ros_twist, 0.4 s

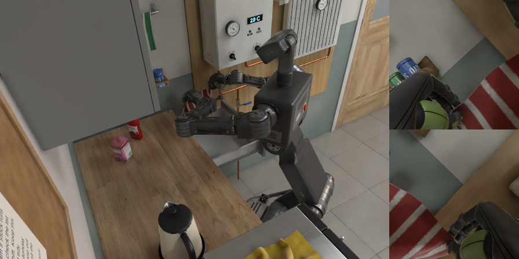R 526 -218 1032, 45 -14 -88, 87 -14 47, 0, tips 15 45 122, 21 58 125, 4 57 125, -13 53 122, -27 55 109. L 581 -44 1031, 67 -17 -72, -67 27 -69, 0, tips 17 -43 123, 21 -57 125, 4 -56 126, -13 -51 122, -28 -52 110. Base. Camera -330 1140 2002, 47 -62 -62, -84 -54 -9

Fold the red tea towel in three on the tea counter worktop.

right_twist: {linear: {x: 0.000, y: 0.000, z: 0.000}, angular: {x: 0.00, y: 0.00, z: 0.00}}
right_gripper: {position: 0.000}
right_thumb: {thumb_x: 0.000, thumb_y: 0.000, thumb_z: 0.000}
right_index: {index_x: 0.000, index_y: 0.000, index_z: 0.000}
right_middle: {middle_x: 0.000, middle_y: 0.000, middle_z: 0.000}
right_ring: {ring_x: 0.000, ring_y: 0.000, ring_z: 0.000}
right_little: {little_x: 0.000, little_y: 0.000, little_z: 0.000}
left_twist: {linear: {x: 0.000, y: 0.000, z: 0.000}, angular: {x: 0.00, y: 0.00, z: 0.00}}
left_gripper: {position: 0.000}
left_thumb: {thumb_x: 0.000, thumb_y: 0.000, thumb_z: 0.000}
left_index: {index_x: 0.000, index_y: 0.000, index_z: 0.000}
left_middle: {middle_x: 0.000, middle_y: 0.000, middle_z: 0.000}
left_ring: {ring_x: 0.000, ring_y: 0.000, ring_z: 0.000}
left_little: {little_x: 0.000, little_y: 0.000, little_z: 0.000}
cmd_vel: {linear: {x: 0.000, y: 0.000}, angular: {z: -0.039}}
